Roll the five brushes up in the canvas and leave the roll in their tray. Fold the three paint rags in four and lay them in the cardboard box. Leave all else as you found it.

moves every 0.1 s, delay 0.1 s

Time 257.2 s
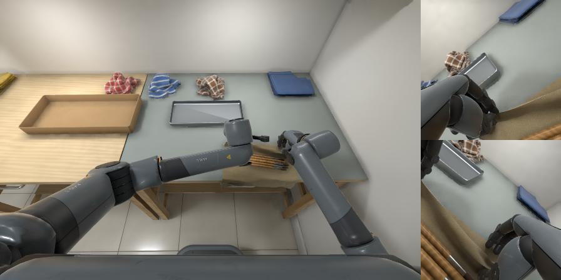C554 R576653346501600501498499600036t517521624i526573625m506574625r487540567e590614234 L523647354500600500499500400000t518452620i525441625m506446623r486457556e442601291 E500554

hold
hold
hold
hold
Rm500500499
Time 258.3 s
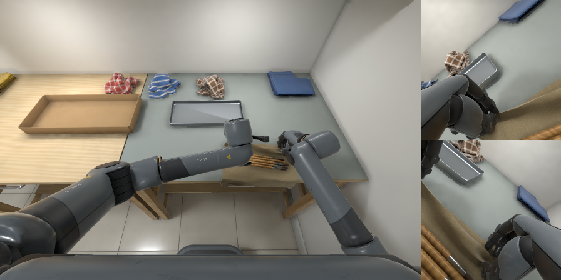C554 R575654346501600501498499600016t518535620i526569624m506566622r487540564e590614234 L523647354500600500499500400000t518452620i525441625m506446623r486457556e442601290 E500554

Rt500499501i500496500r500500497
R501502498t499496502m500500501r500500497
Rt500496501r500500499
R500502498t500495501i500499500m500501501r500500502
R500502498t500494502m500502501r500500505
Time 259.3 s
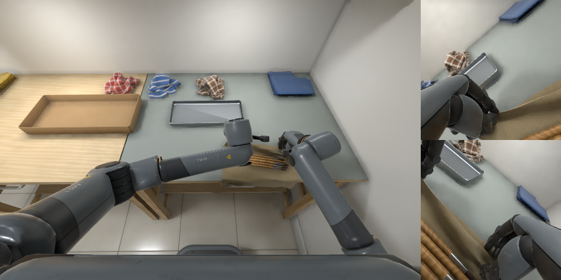C554 R575653345501600501499499600020t517530623i525569625m506565624r487540566e590614233 L523647354500600500499500400000t518452620i525441625m506446623r486457556e442601291 E500554

Rt501512497m500494498
Rt501509497i499492498m500495498r500500497
R500502498t500504499r500500497
Rt500501500i500497499m500499500
Rt499498501i500498500m500500501r500500497
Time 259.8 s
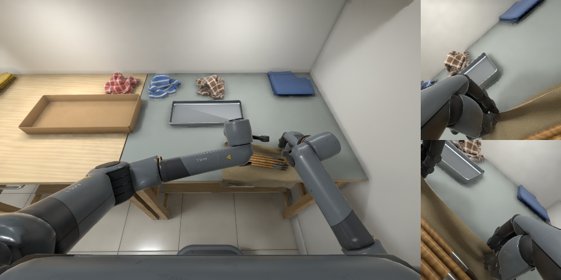C554 R575654345501600501498499600000t518545620i525561623m506557622r487540561e590614233 L523647354500600500499500400000t518452620i525441625m506446623r486457556e442601290 E500554

R500501499
R500501498t500501500i500497500m500498500r500501497
Rt500503499i500496499
R500501498t501507497i499493498m500496498
Rt501509497i499493498m500495498r500501499
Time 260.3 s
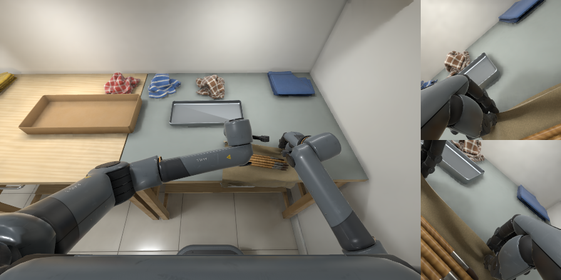C554 R575654345501600501498499600000t518545620i525559624m506556623r487541558e590614232 L523647354500600500499500400000t518452620i525441625m506446623r486457556e442601290 E500554

R500501498t502513494i499491497m500493497
Rt502517492i499489496m500491496r500501499
Rt503521489i499486495m500489495
Rt503522488i499485494m500489494
R500502499t503523487i499484494m500488494r500501500
R500502498t503524487i499483494
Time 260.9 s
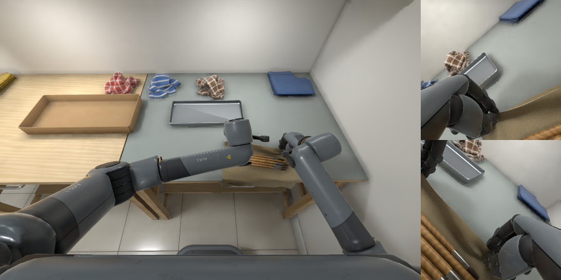C554 R575654344501600500498500600000t518546620i525559624m506554622r486542556e590613232 L523647354500600500499500400000t518452620i525441625m506446623r486457556e442601291 E500554

hold
Ri499483493m500488493
R500502499t503525486i499482492m500487493
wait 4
R500501500
R500499502
R500497503
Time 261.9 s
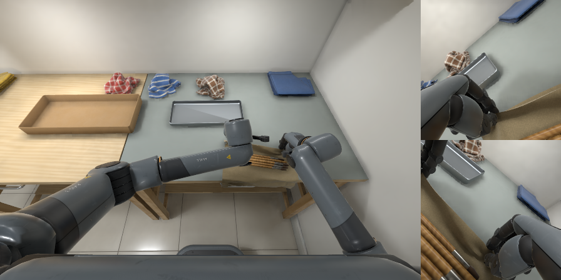C554 R575653344501600500499500600000t518547620i525559624m506554623r486543557e590613232 L523647354500600500499500400000t518452620i525441625m506446623r486457556e442601291 E500554

R500496503
R500496504
R500497505
R500498506
R500498505
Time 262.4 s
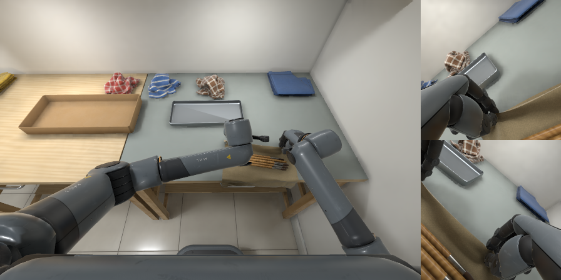C554 R575652346501600500498500600000t518547620i525559624m506554623r486543557e591613234 L523647354500600500499500400000t518452620i525441625m506446623r486457556e442601291 E500554

R499498505
R499498506
R500498506
R500498506
hold
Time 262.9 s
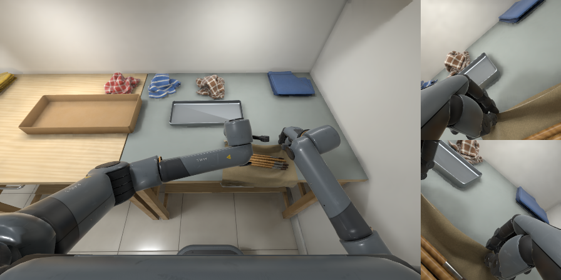C554 R575651349501600500498500600000t518547620i525559624m506554623r486543557e591613237 L523647354500600500499500400000t518452620i525441625m506446623r486457556e442601290 E500554

R500499501
hold
hold
hold
R500499502
